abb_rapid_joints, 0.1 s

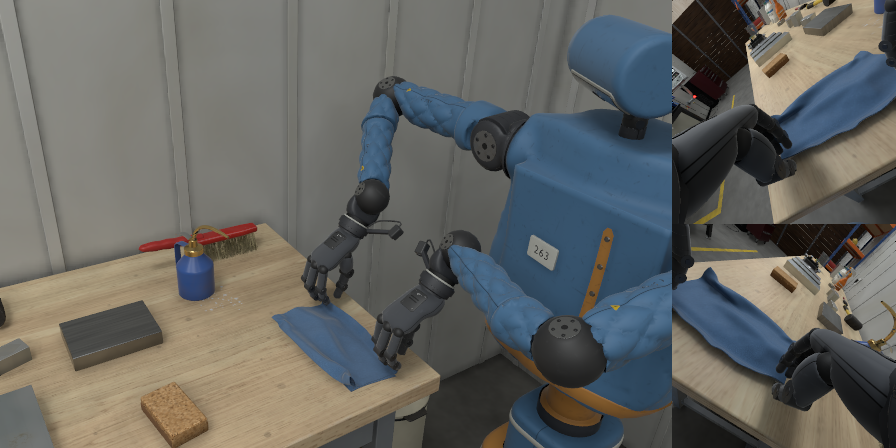R joints 0 95 -30 137 27 -46 74, 363 -367 35, 1 0 -100, 100 3 1, 17, tips 17 30 122, 25 62 124, 6 65 124, -14 64 121. L joints 72 -11 -98 98 -148 101 -72, 362 -153 36, 1 -4 -100, -100 -1 -1, 17, tips 17 -30 123, 25 -63 124, 6 -64 125, -14 -64 121. Torso joints 413. Camera 951 518 742, -50 -74 -45, -84 54 3
T_ROB_R: MoveAbsJ [0.1,94.8,-29.8,137.3,27.1,-45.8,73.6], vmax, fine, tool0;
T_ROB_R: g_MoveTo 16.6;
T_ROB_R: Set_thumb [17.2,30.3,122.5];
T_ROB_R: Set_index [24.9,62.1,124.1];
T_ROB_R: Set_middle [5.6,64.8,124.1];
T_ROB_R: Set_ring [-14.1,64.1,121.0];
T_ROB_L: MoveAbsJ [72.3,-11.0,-97.7,98.1,-147.5,100.8,-71.6], vmax, fine, tool0;
T_ROB_L: g_MoveTo 17.4;
T_ROB_L: Set_thumb [16.9,-29.7,123.2];
T_ROB_L: Set_index [25.0,-63.1,124.3];
T_ROB_L: Set_middle [5.6,-64.1,124.5];
T_ROB_L: Set_ring [-14.1,-64.2,120.9];
Set_torso [412.6];

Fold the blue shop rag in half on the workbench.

T_ROB_R: g_MoveTo 7.0;
T_ROB_R: Set_thumb [18.1,39.3,120.5];
T_ROB_R: Set_index [24.9,58.1,123.1];
T_ROB_R: Set_middle [5.6,61.8,123.1];
T_ROB_R: Set_ring [-14.5,63.9,121.1];
T_ROB_L: g_MoveTo 10.0;
T_ROB_L: Set_thumb [17.9,-36.7,121.2];
T_ROB_L: Set_index [25.0,-59.1,123.3];
T_ROB_L: Set_middle [5.6,-61.1,123.5];
T_ROB_L: Set_ring [-14.6,-64.3,120.9];
